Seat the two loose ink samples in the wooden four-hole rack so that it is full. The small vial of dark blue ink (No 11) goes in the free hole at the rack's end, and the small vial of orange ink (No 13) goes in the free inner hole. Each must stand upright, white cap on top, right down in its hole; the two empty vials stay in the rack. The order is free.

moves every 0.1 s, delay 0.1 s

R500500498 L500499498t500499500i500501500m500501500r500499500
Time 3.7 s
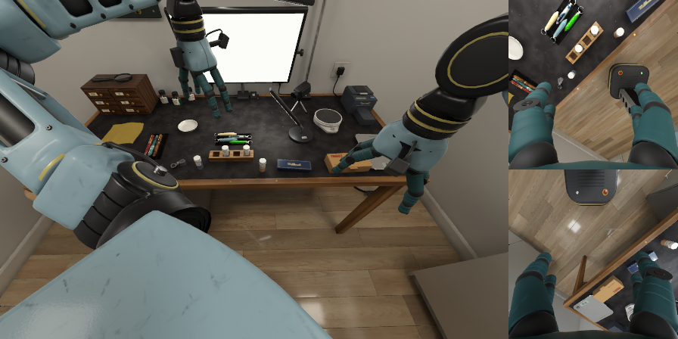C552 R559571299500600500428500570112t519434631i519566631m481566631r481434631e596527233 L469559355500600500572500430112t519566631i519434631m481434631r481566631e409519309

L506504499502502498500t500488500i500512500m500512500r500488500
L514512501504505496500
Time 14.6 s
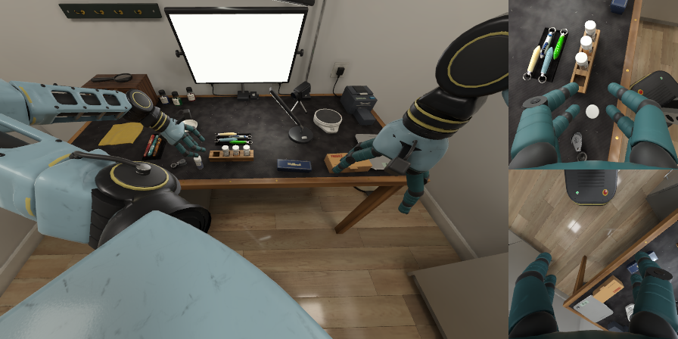C552 R559571299500600500428500570112t519434631i519566631m481566631r481434631e596527233 L447611365555583513523500403039t519528631i519472631m481472631r481528631e398528294

L497509498
L499505498
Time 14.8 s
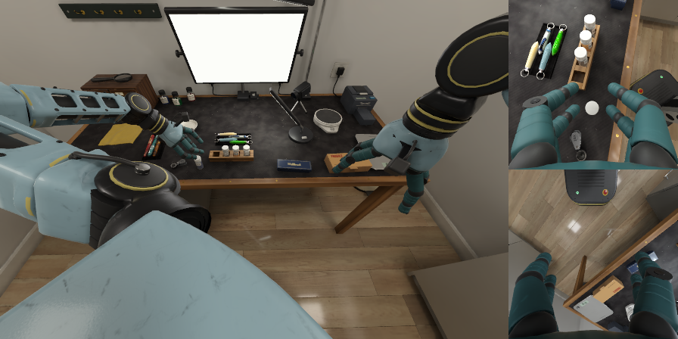C552 R559571300500600500428500570112t519434631i519566631m481566631r481434631e596527233 L446613365555583513523500403039t519528631i519472631m481472631r481528631e398528294

hold
hold
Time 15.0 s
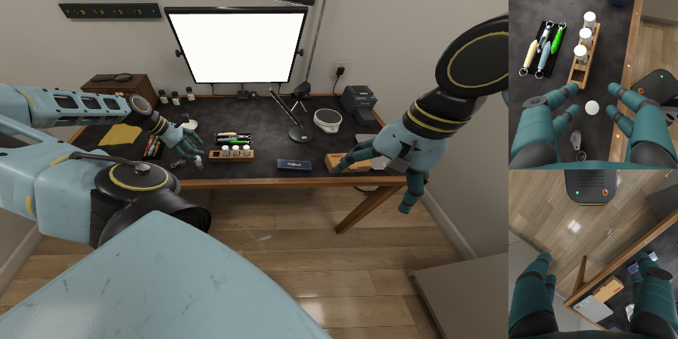C552 R559571299500600500428500570112t519434631i519566631m481566631r481434631e596527233 L446613365554583513523500403039t519528631i519472631m481472631r481528631e398529294

hold
hold
L500508500
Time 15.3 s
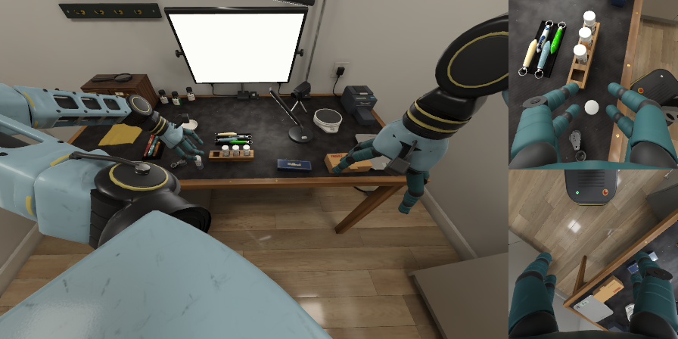C552 R559571299500600500428500570112t519434631i519566631m481566631r481434631e596527233 L446614365554583513523500403039t519528631i519472631m481472631r481528631e398529294

L500517500
L500521500
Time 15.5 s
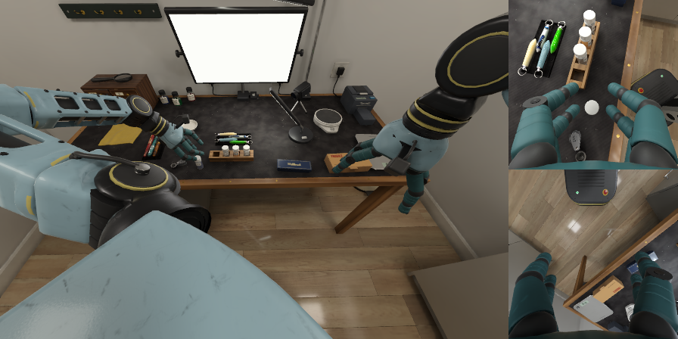C552 R559571299500600500428500570112t519434631i519566631m481566631r481434631e596527233 L446615365554583513523500403039t519528631i519472631m481472631r481528631e398529294

L500519500
L501514499
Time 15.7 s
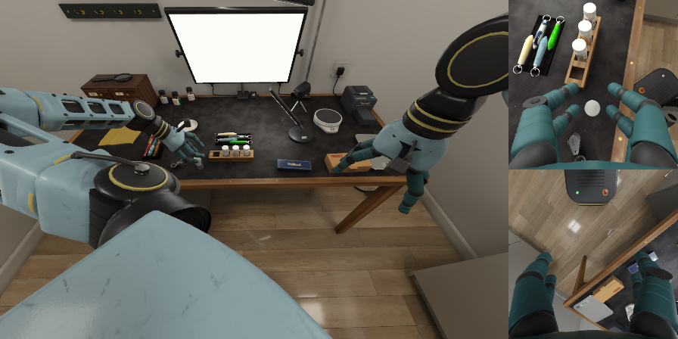C552 R559571300500600500428500570112t519434631i519566631m481566631r481434631e596527233 L446619365555583513523500403039t519528631i519472631m481472631r481528631e397531296

L500510499
hold
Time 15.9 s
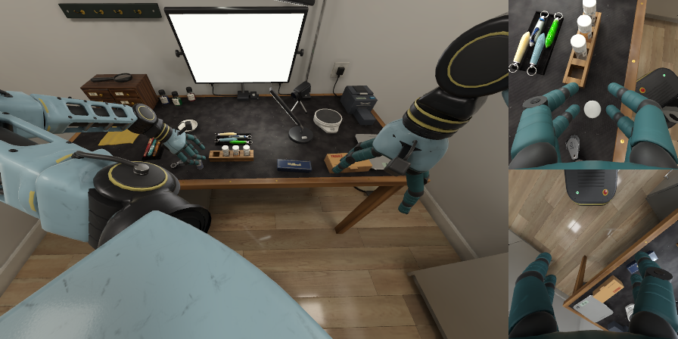C552 R559571299500600500428500570112t519434631i519566631m481566631r481434631e596527233 L446621365555583513523500403039t519528631i519472631m481472631r481528631e398532297

hold
hold
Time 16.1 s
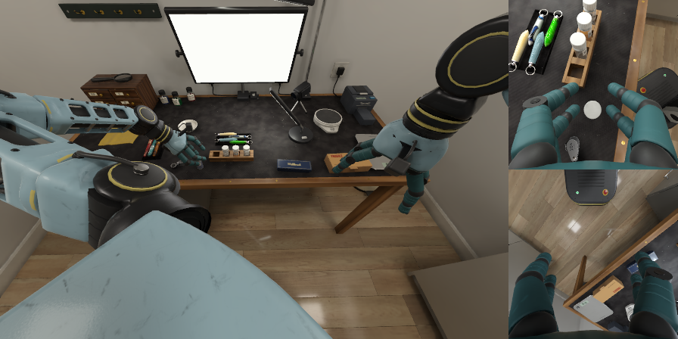C552 R559571299500600500428500570112t519434631i519566631m481566631r481434631e596527233 L446622365554583513523500403039t519528631i519472631m481472631r481528631e397532298

hold
Lt500495500i500505500m500505500r500495500
Lr500490500
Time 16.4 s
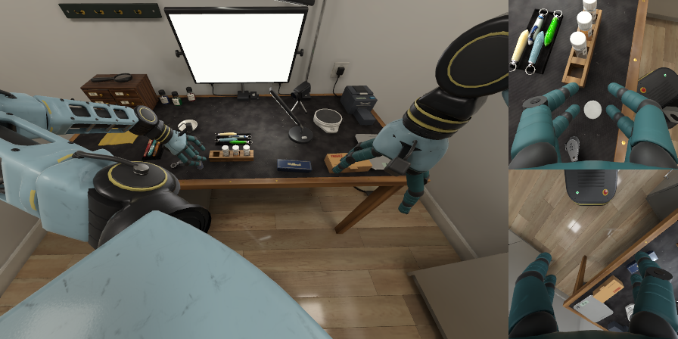C552 R559571299500600500428500570112t519434631i519566631m481566631r481434631e596527233 L446622365554583513523500403039t519528631i519472631m481472631r481528631e398533298

Lt500495500i500505500m500505500r500496500
Lt500495500i500505500m500505500r500495500
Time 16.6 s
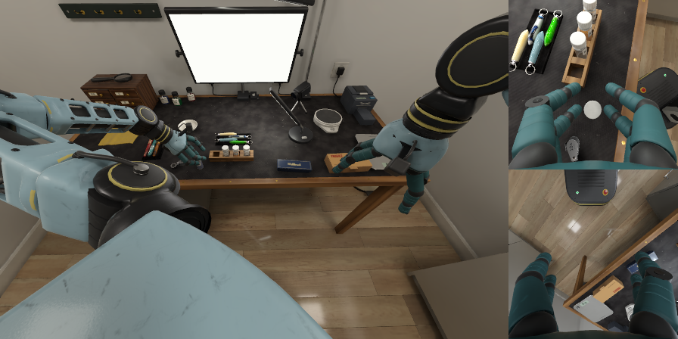C552 R559571299500600500428500570112t519434631i519566631m481566631r481434631e596527233 L446622365554583513523500403032t519524631i519476631m481476631r481522631e398533298

Lt500495500i500505500m500505500r500497500
Lt500499500i500501500m500501500r500499500
